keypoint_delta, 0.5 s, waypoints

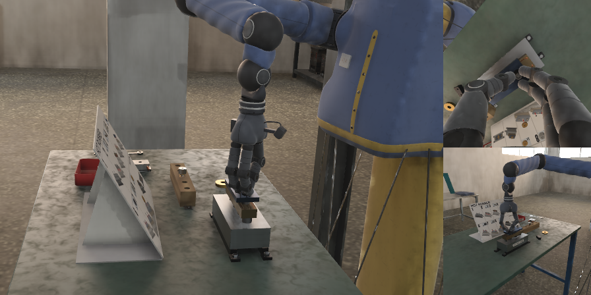R 84 450 1211, 0 100 0, -52 0 -86, 5, tips 0 -15 177, 15 12 178, -15 13 178. Base. Camera 604, 2 29 96, 100 -5 0

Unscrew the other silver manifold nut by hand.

R499499500490501499510501503t500508497i500493498m500493498 B500500500
